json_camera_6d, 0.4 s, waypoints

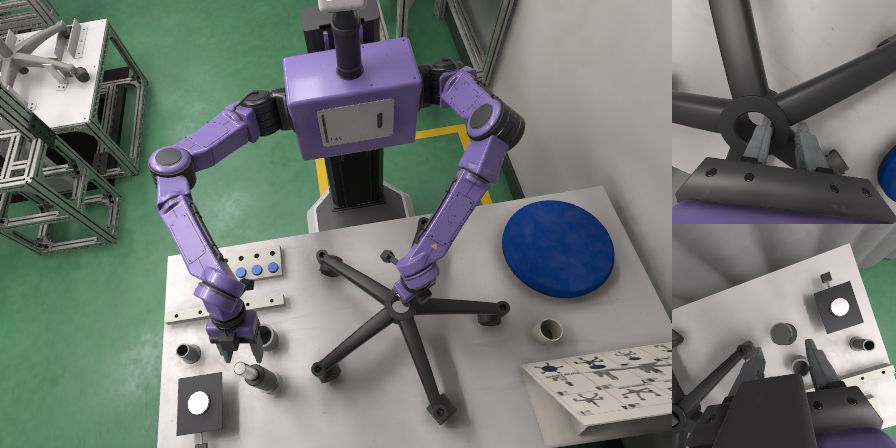R -202 286 915, 8 78 62, -100 3 9, 58. L 196 188 1085, 9 45 89, 82 -54 18, 34. Base. Camera 1211, -9 -45 -89
{"right": {"position": [-0.202, 0.286, 0.915], "rotation": [-0.054, 0.624, -0.780, -0.995, 0.030, 0.093], "gripper": 0.058}, "left": {"position": [0.196, 0.188, 1.085], "rotation": [-0.563, -0.713, 0.418, 0.821, -0.540, 0.185], "gripper": 0.034}, "base": [0.000, 0.000, 0.000]}

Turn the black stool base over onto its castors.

{"right": {"position": [-0.201, 0.326, 0.930], "rotation": [-0.053, 0.622, -0.781, -0.995, 0.032, 0.093], "gripper": 0.058}, "left": {"position": [0.193, 0.171, 1.058], "rotation": [-0.567, -0.712, 0.415, 0.817, -0.548, 0.177], "gripper": 0.048}, "base": [0.000, 0.000, -0.001]}
